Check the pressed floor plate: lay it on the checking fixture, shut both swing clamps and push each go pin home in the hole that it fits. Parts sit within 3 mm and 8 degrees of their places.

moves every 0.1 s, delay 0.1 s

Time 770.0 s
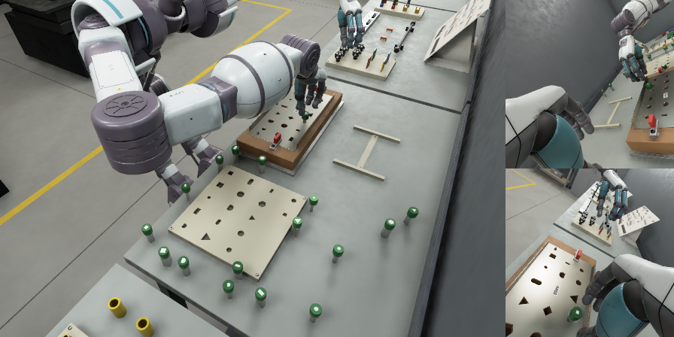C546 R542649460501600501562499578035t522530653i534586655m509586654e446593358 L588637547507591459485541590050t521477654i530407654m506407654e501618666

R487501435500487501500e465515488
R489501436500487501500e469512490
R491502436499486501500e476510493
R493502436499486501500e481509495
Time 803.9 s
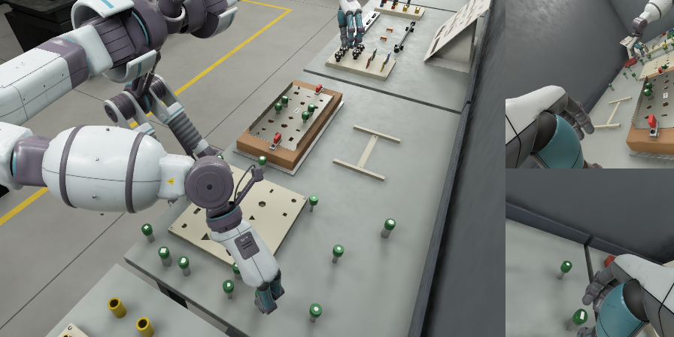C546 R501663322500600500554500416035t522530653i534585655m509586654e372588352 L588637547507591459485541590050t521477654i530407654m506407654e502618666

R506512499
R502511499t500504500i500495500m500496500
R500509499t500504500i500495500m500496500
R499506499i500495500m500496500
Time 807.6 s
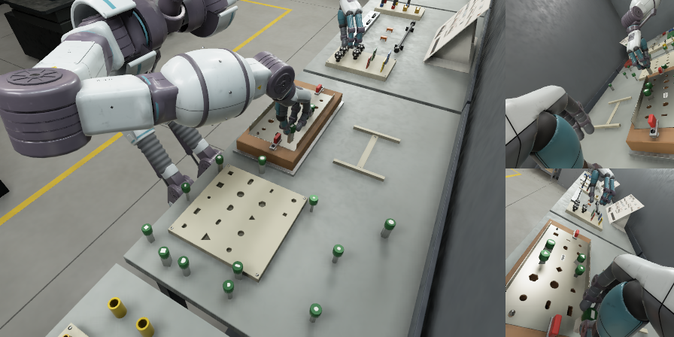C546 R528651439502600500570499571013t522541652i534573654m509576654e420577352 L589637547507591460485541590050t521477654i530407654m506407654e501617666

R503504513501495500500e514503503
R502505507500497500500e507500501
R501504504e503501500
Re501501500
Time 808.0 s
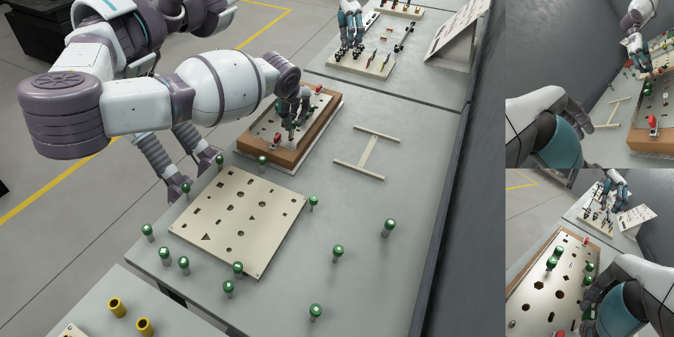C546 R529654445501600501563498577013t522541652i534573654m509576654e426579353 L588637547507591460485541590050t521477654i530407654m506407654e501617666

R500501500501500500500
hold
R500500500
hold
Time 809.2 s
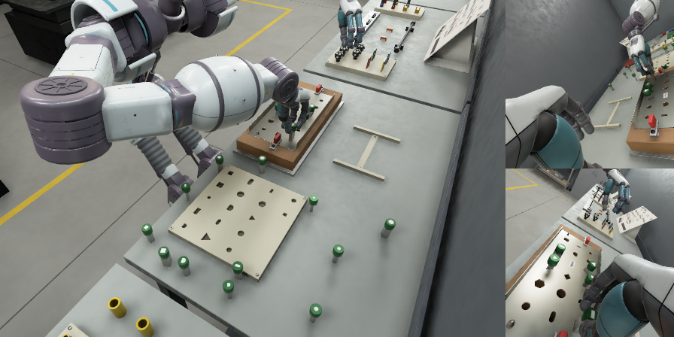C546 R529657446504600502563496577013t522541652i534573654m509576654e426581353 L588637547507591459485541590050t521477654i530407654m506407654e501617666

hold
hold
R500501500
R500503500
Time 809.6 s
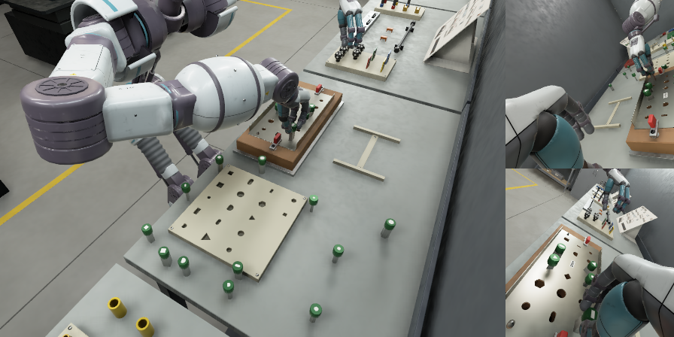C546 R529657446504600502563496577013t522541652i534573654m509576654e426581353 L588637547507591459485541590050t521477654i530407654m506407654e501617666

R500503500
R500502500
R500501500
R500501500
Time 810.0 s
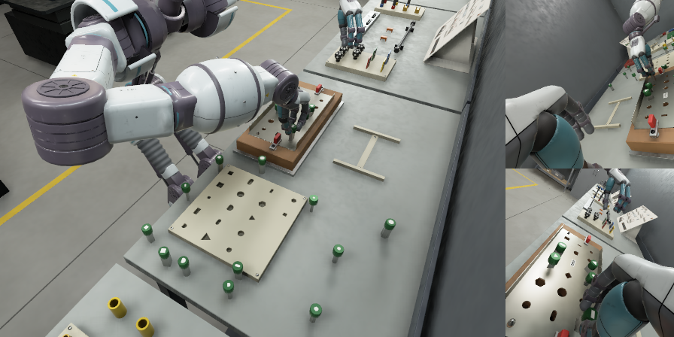C546 R529658446504600502563496577013t522541652i534573654m509576654e427582353 L588637547507591459485541590050t521477654i530407654m506407654e501617666

hold
Rt502515496i497490497m500491496
hold
R500503500
R500506500
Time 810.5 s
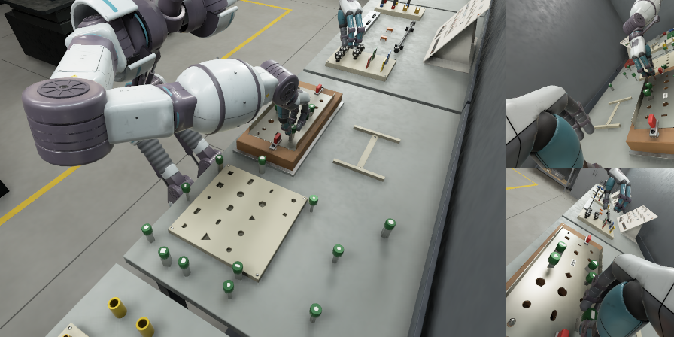C546 R529658446504600502563496577013t522540653i533573654m509576654e427582353 L588637547507591459485541590050t521477654i530407654m506407654e501617666

R500508500e502498501
R500507500e502498501
R500505500e502501501
R500503500t501512497i499493498m500494498e499502499
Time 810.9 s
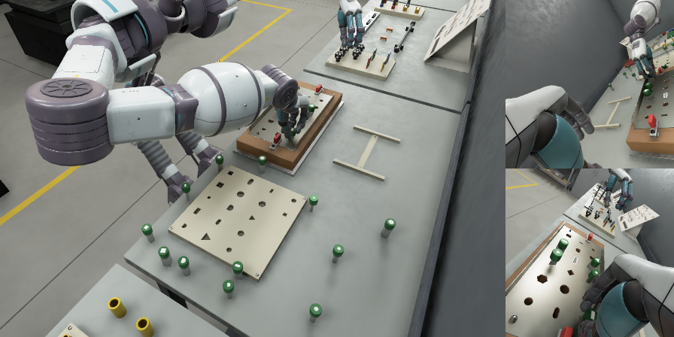C546 R529661446504600502563496578013t522540653i533573655m509575654e427582353 L588637547507591460485541590050t521477654i530407654m506407654e501618666

Rt500504499i500498499m500498499e499502499
Rt500499500i500501500m500501500
hold
Rt500499500i499501500m500501500
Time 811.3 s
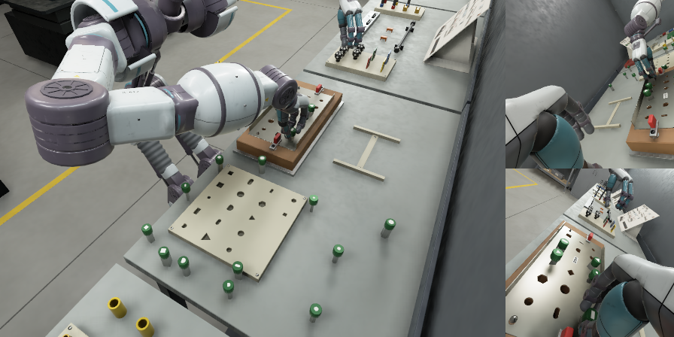C546 R529661446504600502563496577015t521539653i534573655m509576654e427582353 L588637547507591459485541590050t521477654i530407654m506407654e501617666

Rt500499500i500501500m500501500
Rt500497500i500503500m500503500
Rt500493500i500509500m500507500
Rt500492500i500512500m500509500
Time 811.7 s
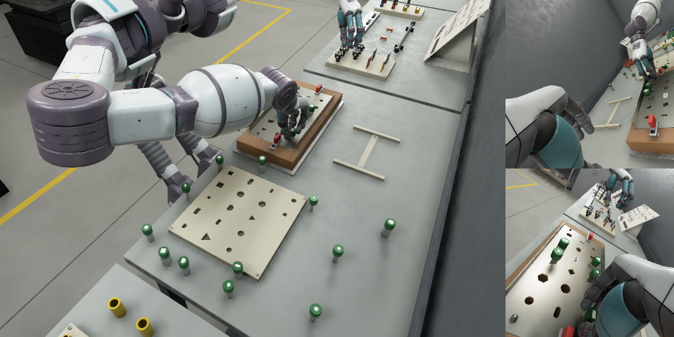C546 R529662446504600502563496577021t521537653i533576655m509579654e427583353 L588637547507591459485541590050t521477654i530407654m506407654e501617666

R500499500t500495500i500508500m500506500
Rm500502500
hold
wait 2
R500493500
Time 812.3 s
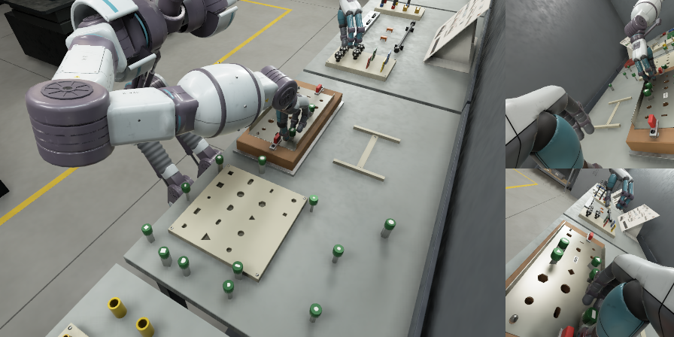C546 R529662446504600502563496577035t521530653i533586655m509586654e427583353 L588637547507591459485541590050t521477654i530407654m506407654e501617666

R500485498
R502475490
R504471478
R508478460499501500500e480497496
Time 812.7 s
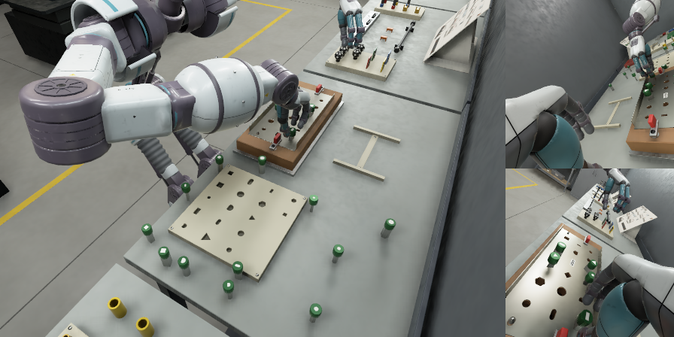C546 R529656444504600502563496577035t521530653i533586655m509586654e425581353 L588637547507591459485541590050t521477654i530407654m506407654e501617666

R511489445499501501500e479503495
R512496438e482511495
R511500438e486513496
R511501440499500501500e490510497
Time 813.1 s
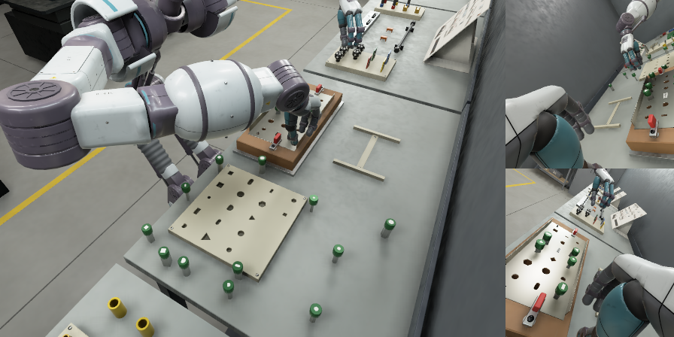C546 R533649423503600501564497577035t521530653i533586655m509586654e417583351 L588637547507591459485541590050t521477654i530407654m506407654e501618666

R512501441e498508499
R514499440499501501500e501507499
R514499438499501501500e504505499
R514499438e507504500
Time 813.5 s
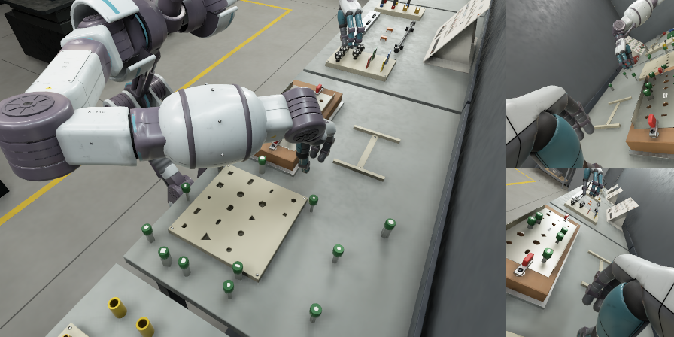C546 R538649397502600501564497577035t521530653i533586655m509586654e414587350 L588637547507591459485541590050t521477654i530407654m506407654e501617666

R513502440499500501500e511506501 Le501503499
R513504442e515506502
R514507444498501501500 Le500498500
R513513446e521508503
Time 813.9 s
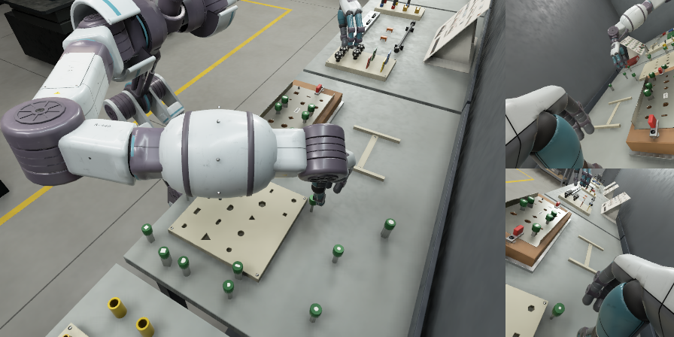C546 R544649370502600501564498577035t521530653i533586655m509586654e418590350 L588636547507591459486541590050t521477654i530407654m506407654e501617665

R511517449e521508504
R508515459e517508503
R504521472499500501500e513511503
R501521485
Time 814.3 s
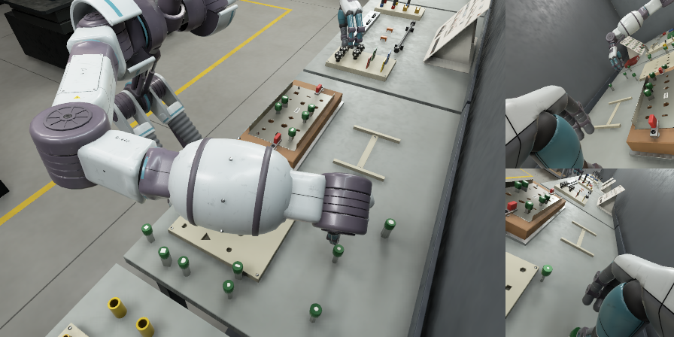C546 R548655348501600501564499576035t521530653i533586655m509586654e426594352 L589637547507591460485541590050t521477654i530407654m506407654e501617666

R503511495
R501507500
hold
hold
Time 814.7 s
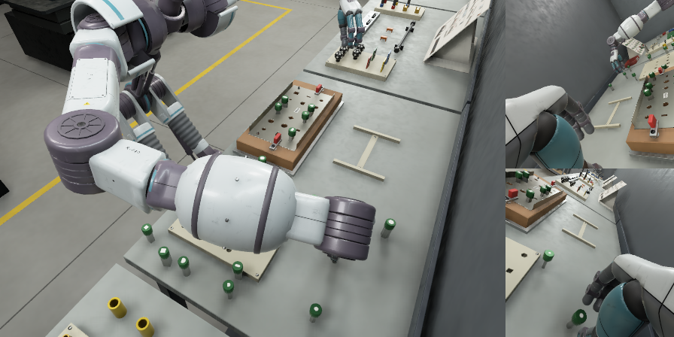C546 R549662344500600501564500577035t521530653i533586655m509586654e429598352 L588637547507591460485541590050t521477654i530407654m506407654e501618665

hold
R501504503
R501507506t500502500i500498500m500499500
R501511506t500505500i500495500m500496500
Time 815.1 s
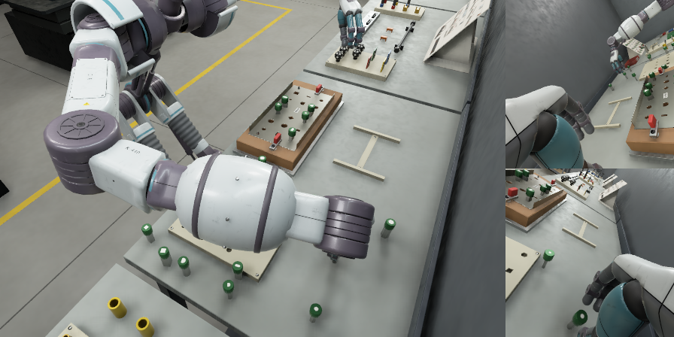C546 R549663345500600500564500576035t521530653i533586655m509586654e428598352 L588637547507591459485541590050t521477654i530407654m506407654e501618665

R500511503i500495500
R500511501t500504500i500495500m500496500
R500509500t500503500i500495500m500496500
R500507501t500503500i500495500m500496500
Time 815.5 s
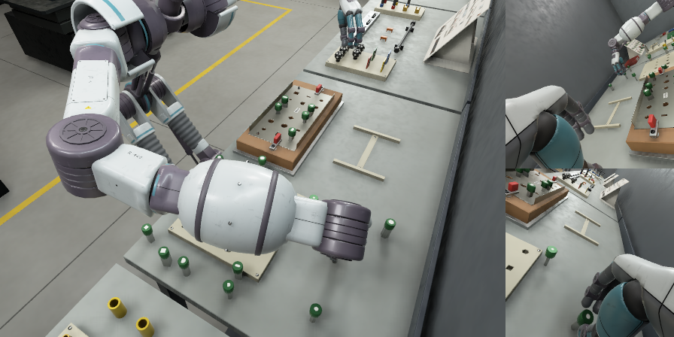C546 R549667346500600500564500576025t521535653i533580655m509581654e428600352 L588637547507591459485541590050t521477654i530407654m506407654e501618665

R500504501t500503500i500494500m500496500
R500503500t500504500i500494500m500496500
R500502500t500504500i500497499m500496500
Rt500499500i500500499m500496500
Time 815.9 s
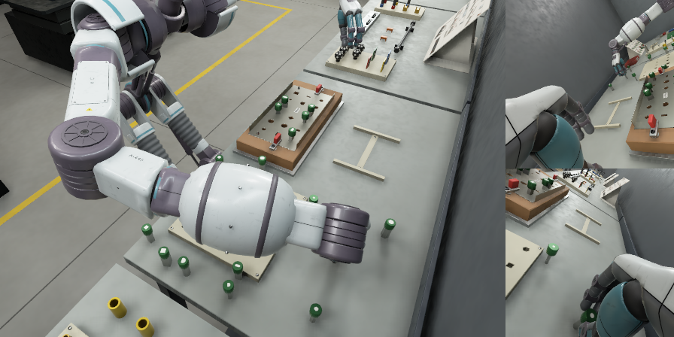C546 R549669347500600500564500576017t521538653i534574655m509577654e428601352 L588637547507591459485541590050t521477654i530407654m506407654e501618665

Rt501506498i499496498m500499499
Rt501512496i499493498m500497498
Rt501514496m500497498
R500499500t501512497e501496500
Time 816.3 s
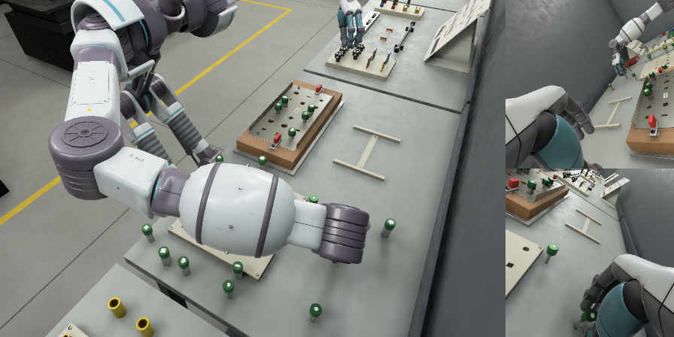C546 R549669347500600500564500576015t521539653i534573654m509576654e428601352 L588637547507591459485541590050t521477654i530407654m506407654e501618665

R500495500m500495498
R499489500
R497479503
R495470508
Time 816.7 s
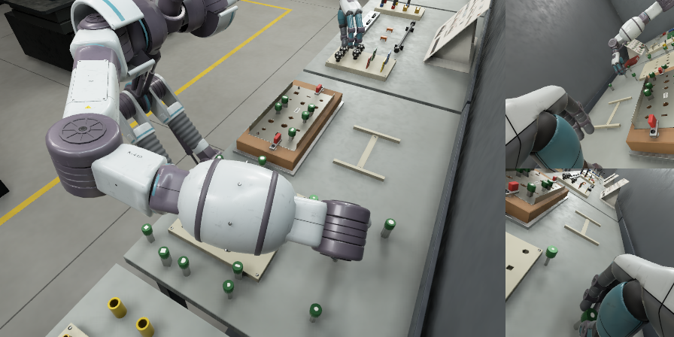C546 R549666347500600500565500576014t521540653i534573654m509576654e428600352 L588637547507591459485541590050t521477654i530407654m506407654e501618666

R492465521500498500500e486480498
R489465534500497500500
R485470544500496500500i499493498
R481478549501495500500t502513497m499494498e478488497
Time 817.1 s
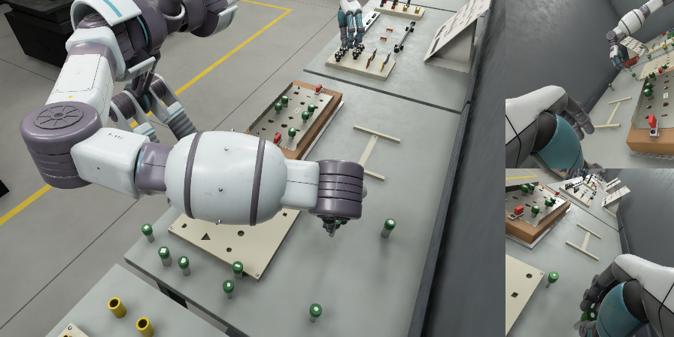C546 R545651358500600499562500578014t521540653i534573654m509576654e422592351 L588637547507591459485541590050t521477654i530407654m506407654e501618665

R479486552501495500500t502515496i498492498e479492497
R479491555501495500500t502516495m499493497e483494498
R479496558501495501500t502516495i498490497m500492497e486496498
R479495559502495500500e489496499
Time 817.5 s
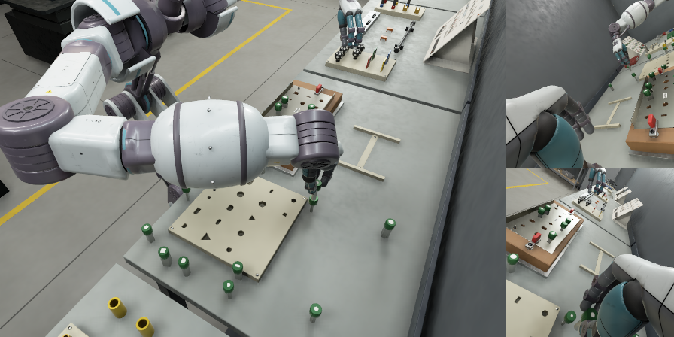C546 R536646381501600499556500583014t521540653i534573655m508576654e414589350 L588637547507591459485541590050t521477654i530407654m506407654e501618665

R477500560502494500500e492497500
R477499561502494500500e494495500
R476500560501494500500e496496500
R477500559501495500500e499497500
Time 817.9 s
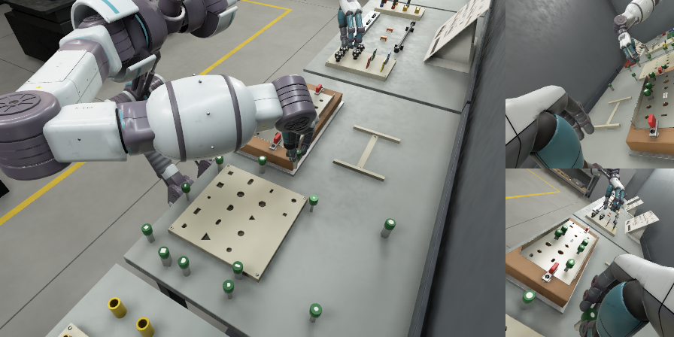C546 R526645407501600500549500587013t521540653i534572655m509576654e409586349 L588637547507591459485541590050t521477654i530407654m506407654e502618665

R478500559502495500500e504496501
R480499559502494500500e511496502
R479500559501494500500e513495502
R478502558501495500500e516495503
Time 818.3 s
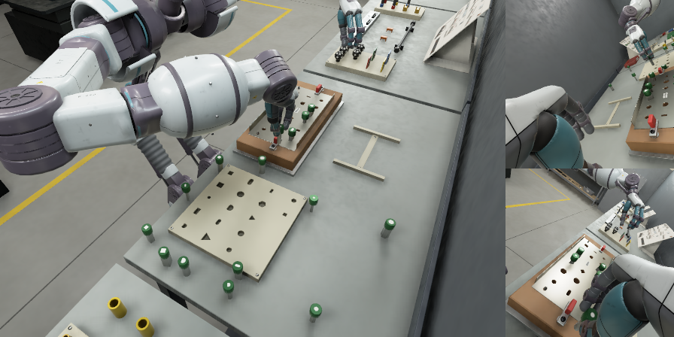C546 R517645433501600501542499591013t521540653i534572655m509576654e411584350 L588637547507591460485541590050t521477654i530407654m506407654e502618665

R480506551502496500500e517495504
R484510543502496500500
R489512531501497500500
R494512520501498500500
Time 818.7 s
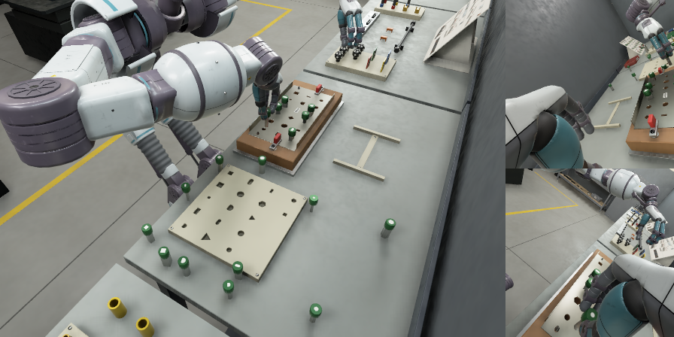C546 R509648454501600501536499593013t521540653i534572655m509576654e418581351 L588637547507591460485541590050t521477654i530407654m506407654e501618665

R497511512
R498510507501499500500t502511497i498493498m500494497
R500507504
R501505502
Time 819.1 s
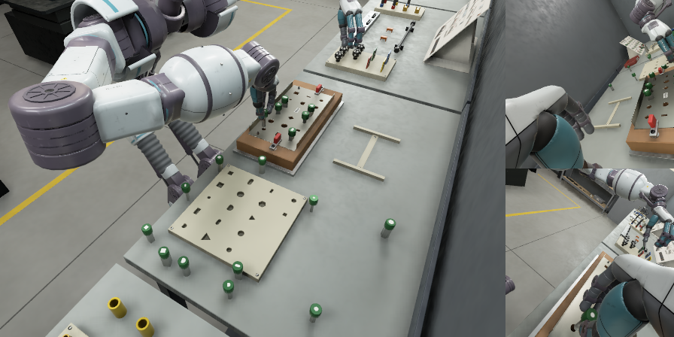C546 R507653458501600502535498594014t522540653i534573655m509576654e423583352 L588637547507591460485541590050t521477654i530407654m506407654e502618665

Ri499493498m499494498
R500501500
hold
hold
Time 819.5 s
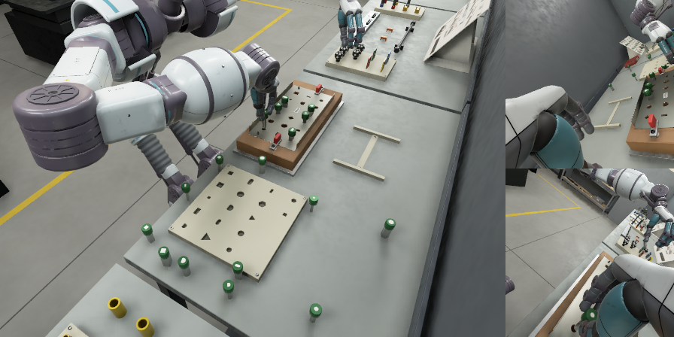C546 R508654459501600502535498594014t522540653i534572655m509576654e423584352 L588637547507591459485541590050t521477654i530407654m506407654e501618665

R500503499502500501500e499500500
R499506499503500501500e497503499
R499506499e498506499
R500505500
